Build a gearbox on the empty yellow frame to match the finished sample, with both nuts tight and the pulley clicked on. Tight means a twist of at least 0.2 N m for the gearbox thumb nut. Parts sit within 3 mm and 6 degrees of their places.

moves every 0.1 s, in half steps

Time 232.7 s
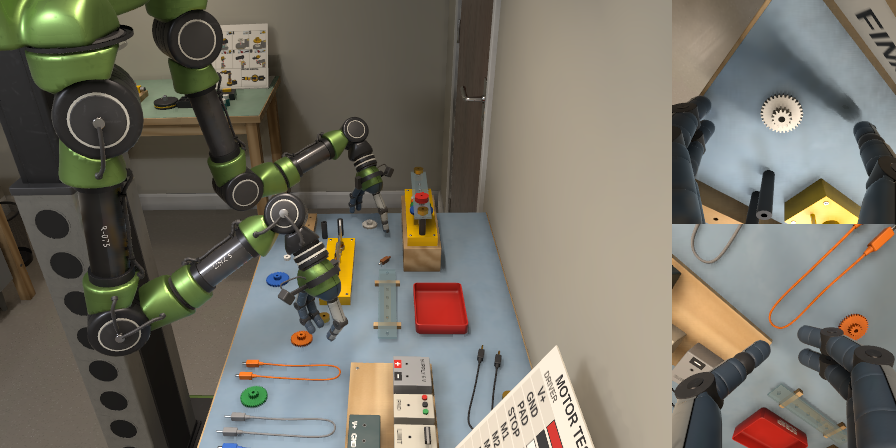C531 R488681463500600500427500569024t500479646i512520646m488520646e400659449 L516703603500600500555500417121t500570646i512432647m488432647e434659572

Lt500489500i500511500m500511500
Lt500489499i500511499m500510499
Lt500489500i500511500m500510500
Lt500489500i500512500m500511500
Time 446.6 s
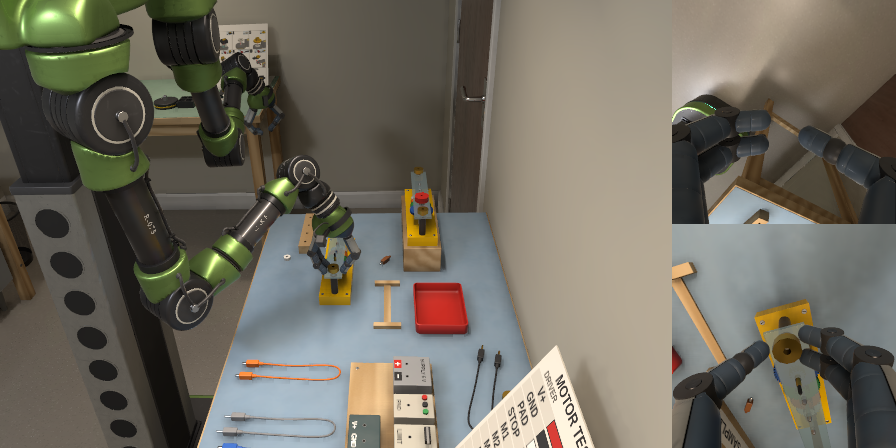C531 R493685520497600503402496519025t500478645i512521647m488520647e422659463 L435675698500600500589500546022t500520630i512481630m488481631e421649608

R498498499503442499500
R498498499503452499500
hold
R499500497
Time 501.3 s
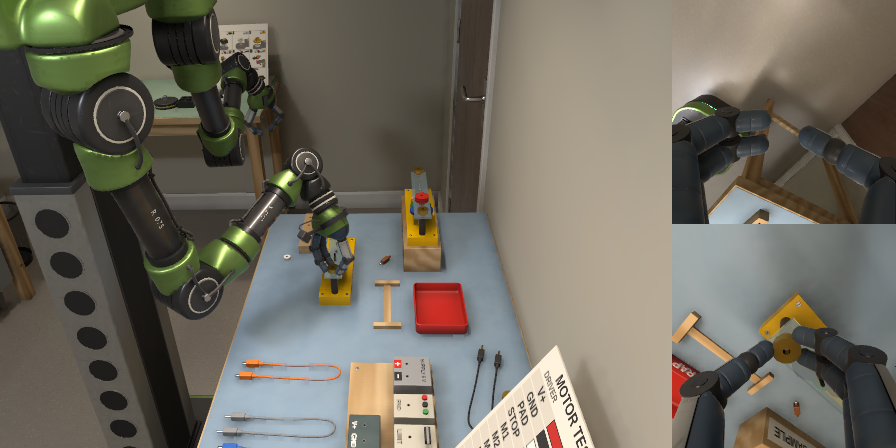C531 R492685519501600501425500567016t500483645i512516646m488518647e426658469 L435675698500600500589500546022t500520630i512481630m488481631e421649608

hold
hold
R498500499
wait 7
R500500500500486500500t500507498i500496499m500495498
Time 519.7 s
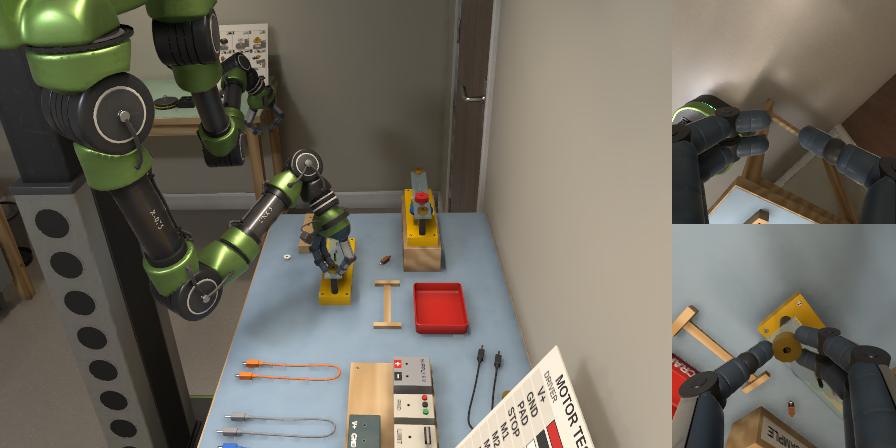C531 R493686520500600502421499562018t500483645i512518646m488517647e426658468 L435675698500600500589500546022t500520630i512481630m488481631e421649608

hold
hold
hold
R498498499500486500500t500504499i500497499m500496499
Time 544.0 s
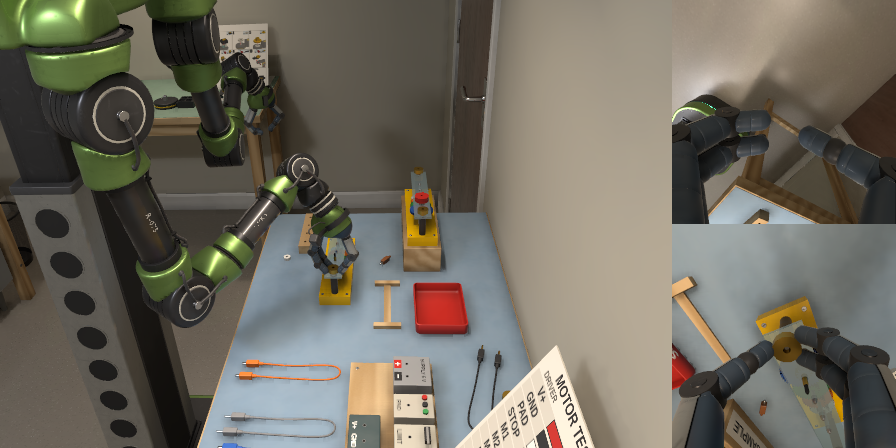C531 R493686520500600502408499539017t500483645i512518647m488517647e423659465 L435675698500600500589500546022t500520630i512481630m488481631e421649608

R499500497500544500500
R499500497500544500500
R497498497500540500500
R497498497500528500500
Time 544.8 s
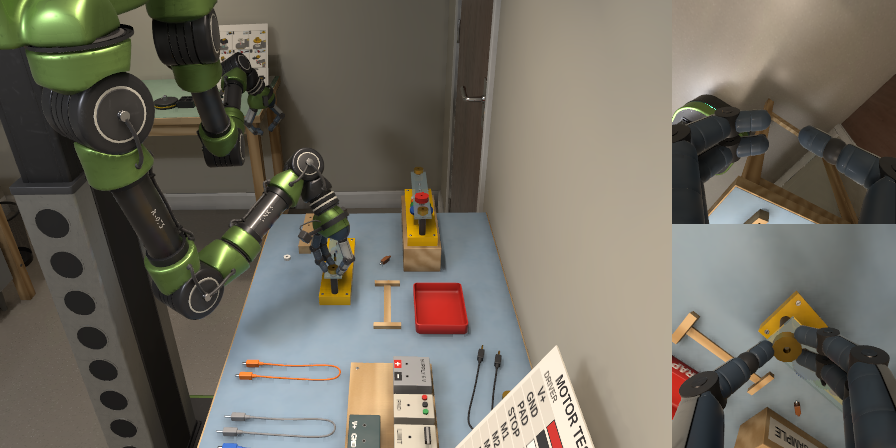C531 R493686520500600502425499567017t500483645i512518647m488517647e426658468 L435675698500600500589500546022t500520630i512481630m488481631e421649608

R499500497500470500500t500502499i500498499m500498499
R499500497500460500500t500499500i500501500m500501500
R499498497500456500500t500498500i500502500m500502500
R499498497500456500500t500497500i500503500m500503500
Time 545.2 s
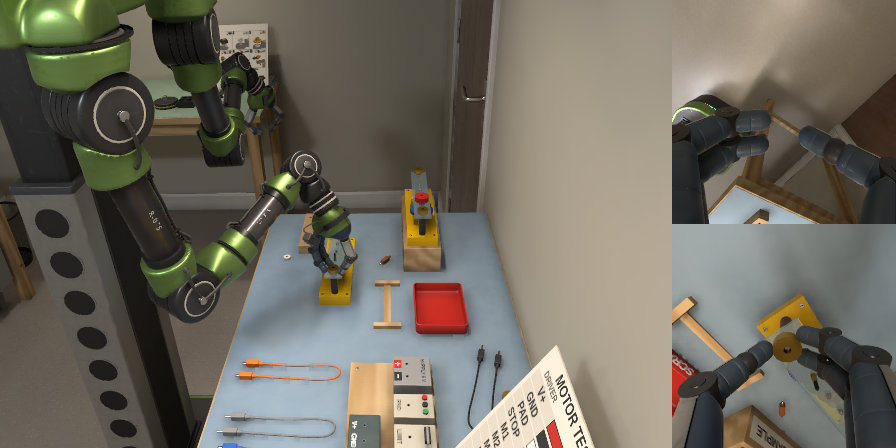C531 R493686520500600502414499551020t500482645i512520647m488519647e425659466 L435675698500600500589500546022t500520630i512481630m488481631e421649608

R498498499500454500500t500496500i500504500m500504500
R498500499500456500500t500495500m500505500
R498500499500456500500
R500498500501456498500m500502500
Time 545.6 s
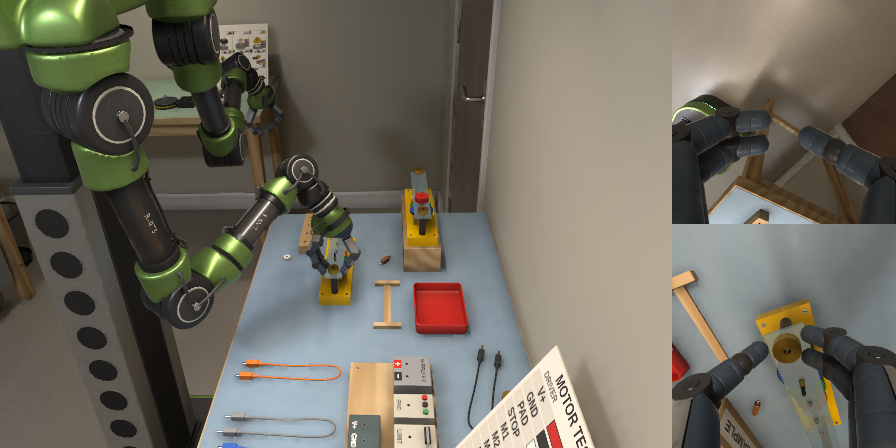C531 R493686520499600501404499526029t500477645i512523647m488523647e422659463 L435675698500600500589500546022t500520630i512481630m488481631e421649608

R500498500501456498500
R498500499501456498500
R498498499500456500500
R498498499500456500500
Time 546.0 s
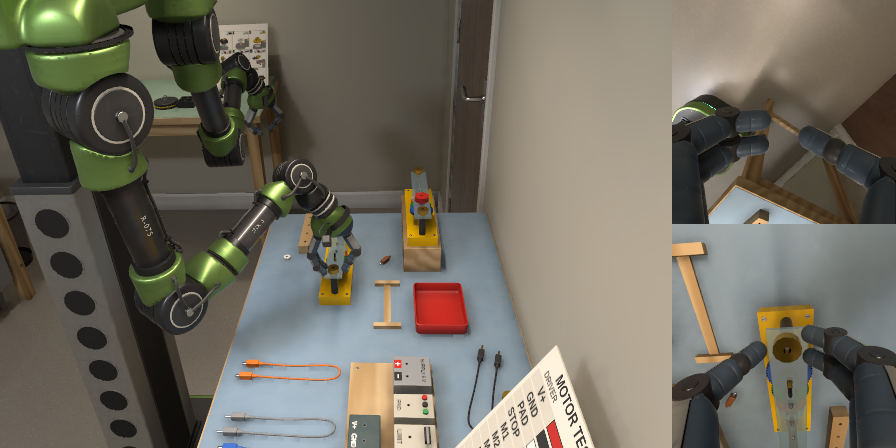C531 R493686520499600501400499500031t500476645i512523647m488524647e420660460 L435675698500600500589500546022t500520630i512481630m488481631e421649608

R498500499500458500500
R498500499503458499500
R497498501503456499500
R498498499502456501500
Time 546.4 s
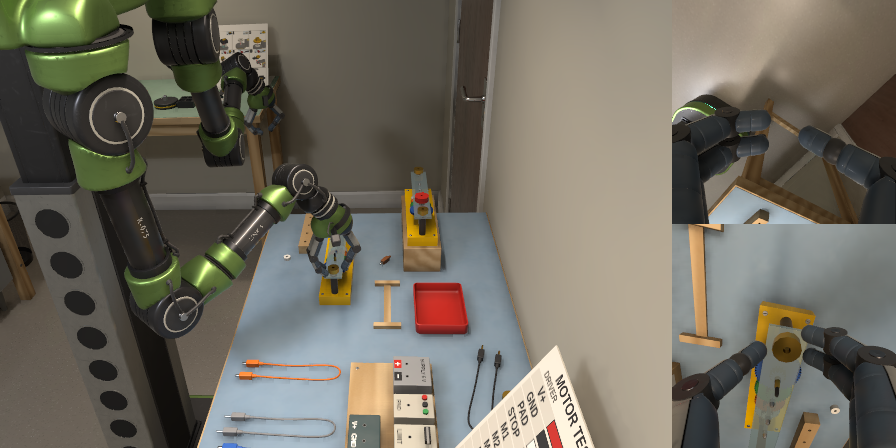C531 R493686520499600501403499474031t500476645i512523647m488524647e419660458 L435675698500600500589500546022t500520630i512481630m488481631e421649608

R498500499500460500500
R498500499500472500500
hold
hold
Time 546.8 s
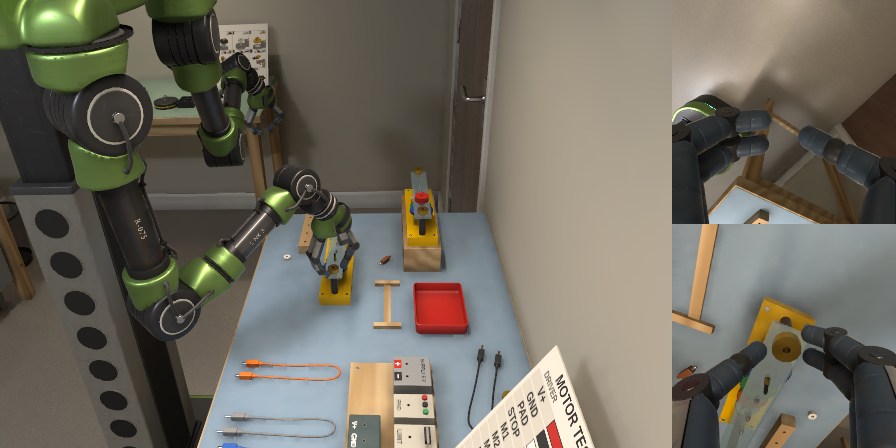C531 R493686521499600500410499456031t500476645i512523647m488524647e418660457 L435675698500600500589500546022t500520630i512481630m488481631e421649608

hold
hold
Rt500504501i500495500m500494500
hold
Rt500504500i500495500m500494500
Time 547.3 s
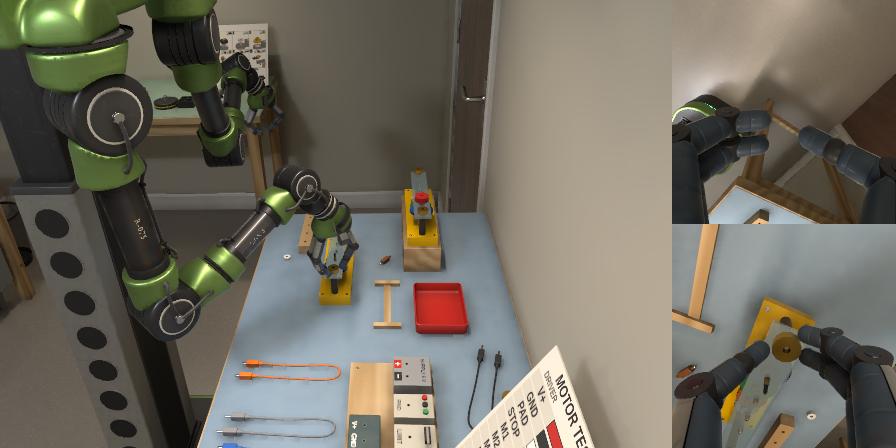C531 R493686521499600500410499456023t500479646i512520647m488519647e418660457 L435675698500600500589500546022t500520630i512481630m488481631e421649608

Rt500506500i500494500m500494500
Rt500506500i500494500m500494500
Rt500505500i500499500m500499500
Rt500503498i500497498m500496498
Rt500506497i500494497m500494497
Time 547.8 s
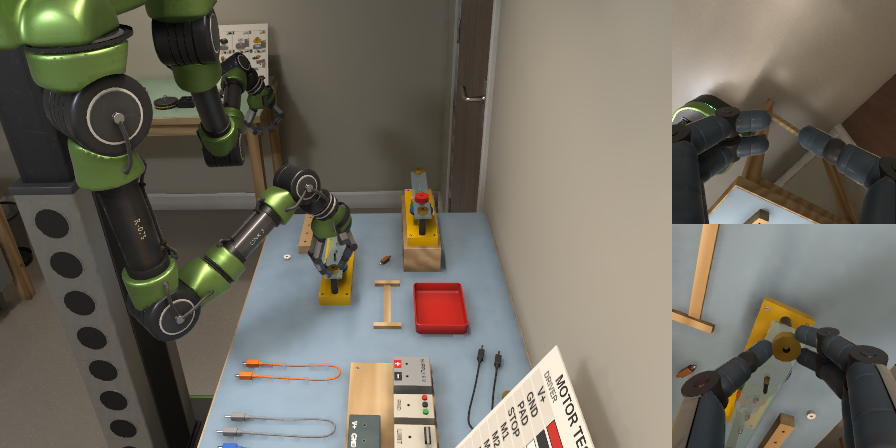C531 R493686521499600500410499456019t500482646i512518647m488517648e418660457 L435675698500600500589500546022t500520630i512481630m488481631e421649608

Rt500508496i500491497m500491497
Rm500492497
Ri500493498
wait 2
R499498497500514500500
R499498497500528500500
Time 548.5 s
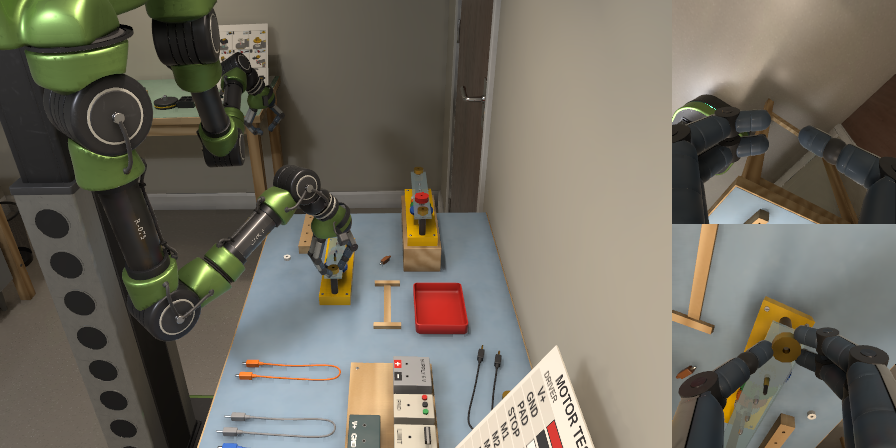C531 R493686521498600500409499458017t500483645i512517647m488516647e418660457 L435675698500600500589500546022t500520630i512481630m488481631e421649608

R499498497501540498500
R499498497501542498500
R499498497500544500500
R499498497500544500500
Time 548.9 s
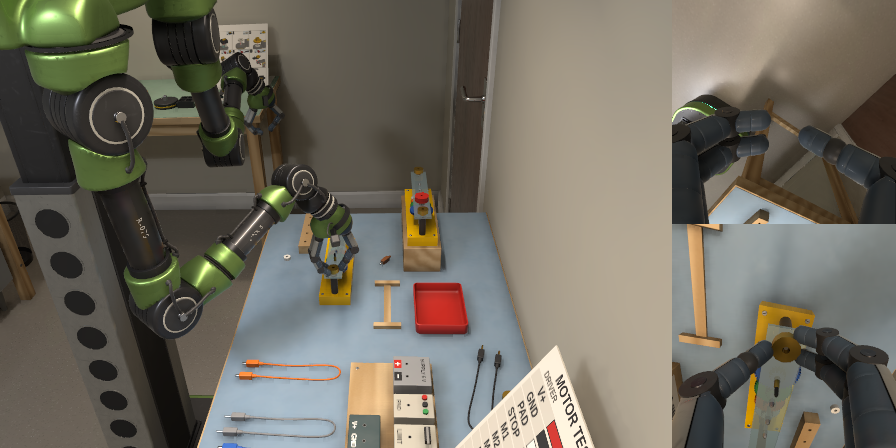C531 R493686520499600501402499481017t500483645i512517647m488516647e419660458 L435675698500600500589500546022t500520630i512481630m488481631e421649608

R499498497500544500500
R499498497500544500500
R499498497500544500500
R499498497500544500500
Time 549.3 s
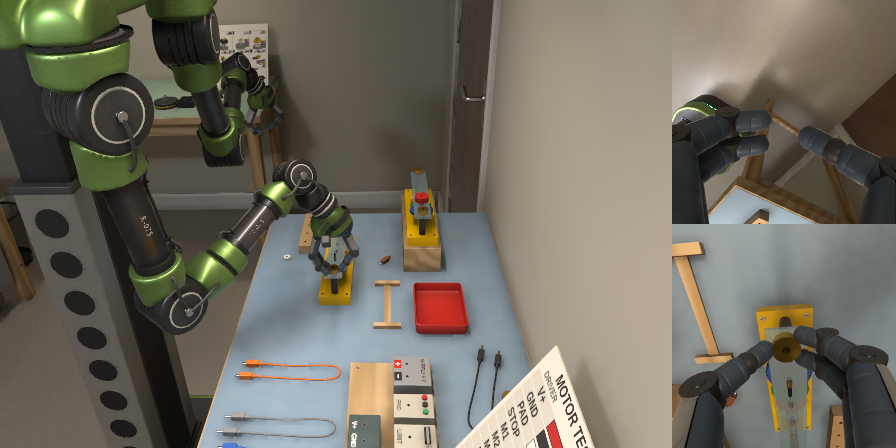C531 R493686520499600501400499508017t500483645i512517647m488516647e421659461 L435675698500600500589500546022t500520630i512481630m488481631e421649608

R499498497498542499500
R499498497498542499500
R499498497500544500500
R500498496500544500500
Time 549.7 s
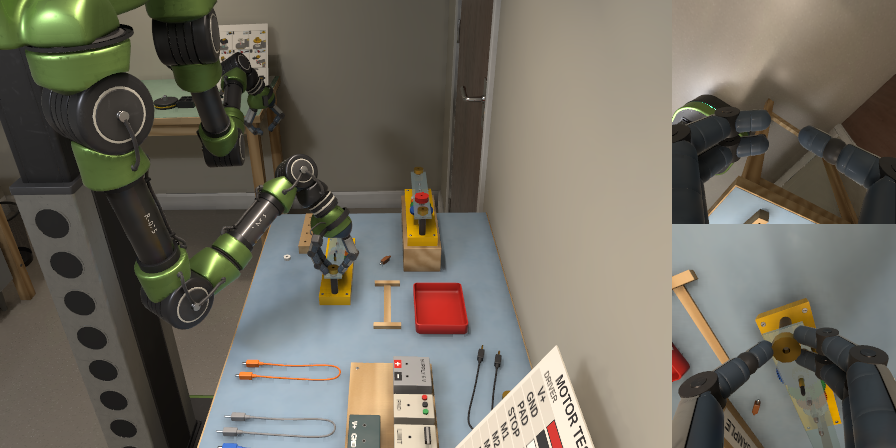C531 R493686520500600501406499533017t500483645i512517647m488516647e423659464 L435675698500600500589500546022t500520630i512481630m488481631e421649608

R500498496500544500500
R500498496500544500500
R500498496500544500500
R499498497500540500500
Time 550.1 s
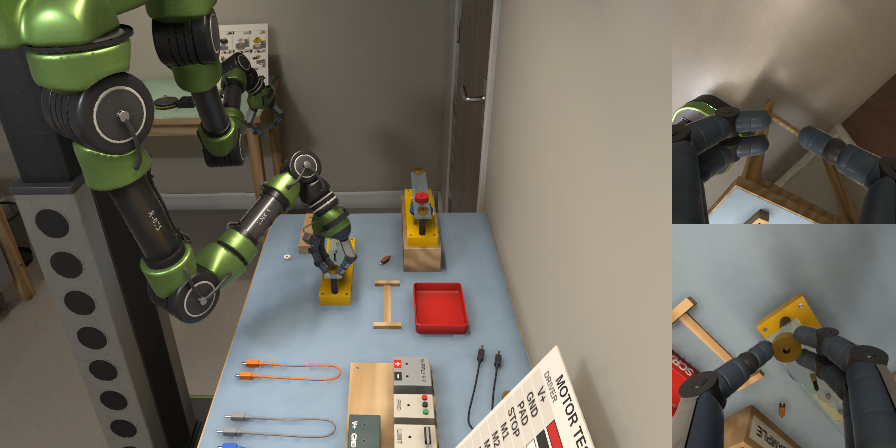C531 R493686520500600502418499557017t500483645i512517647m488517647e425658467 L435675698500600500589500546022t500520630i512481630m488481631e421649608

R499498497498528499500
hold
hold
hold
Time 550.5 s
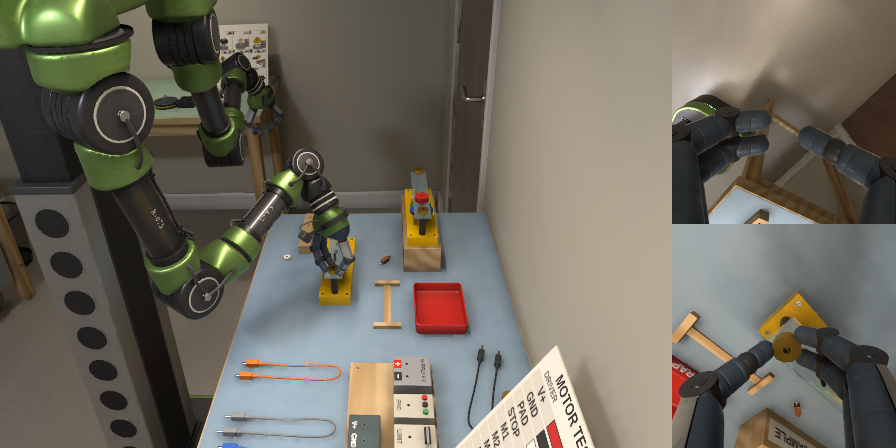C531 R493686520500600501425500566017t500483645i512517647m488517647e427658469 L435675698500600500589500546022t500520630i512481630m488481631e421649608

R499498497500486500500t500505498i500494498m500494498
R499498497502470501500t500502499i500498499m500498499
R499498497500460500500t500499500i500501500m500501500
R499500497500456500500t500498500i500502500m500502500
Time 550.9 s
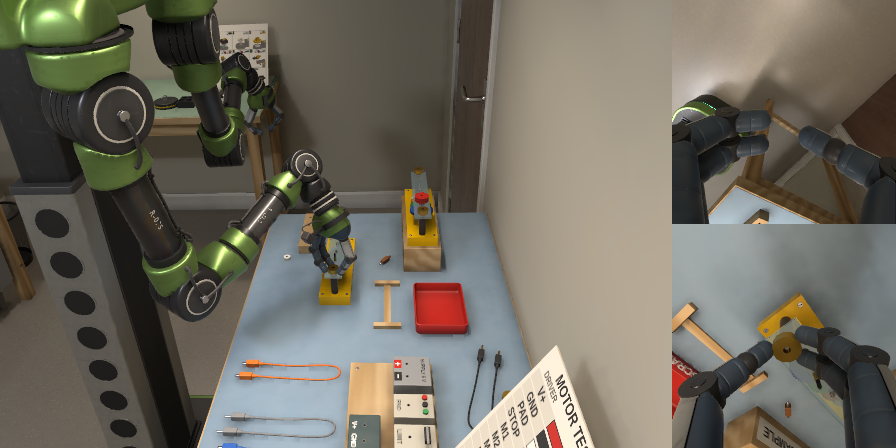C531 R493686520500600501417499556019t500482645i512519647m488518647e425658467 L435675698500600500589500546022t500520630i512481630m488481631e421649608

R499500497500456500500t500497500i500503500m500503500
R499500497500456500500t500496500i500504500m500504500
R498500499500456500500t500495501m500505500
R498500499500456500500
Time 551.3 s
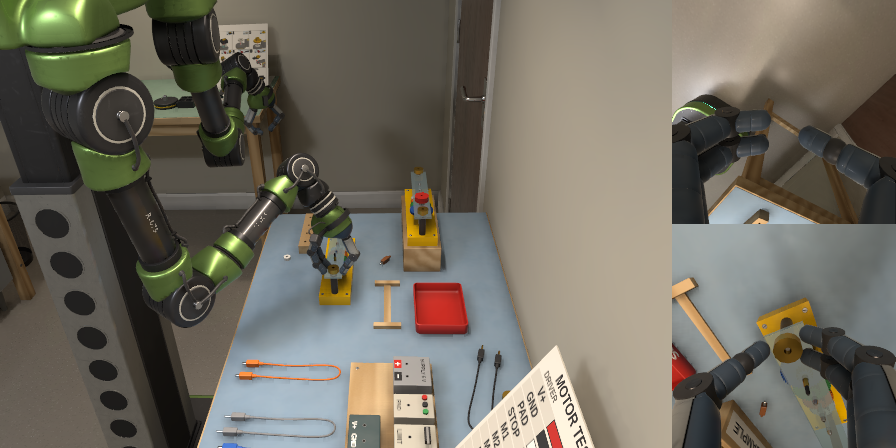C531 R493686520499600501406499533027t500478645i512522647m488522647e423659464 L435675698500600500589500546022t500520630i512481630m488481631e421649608

R498498499501456498500
R498498499503456499500t500499500m500500499
R498498499502456501500
R500498500502456501500
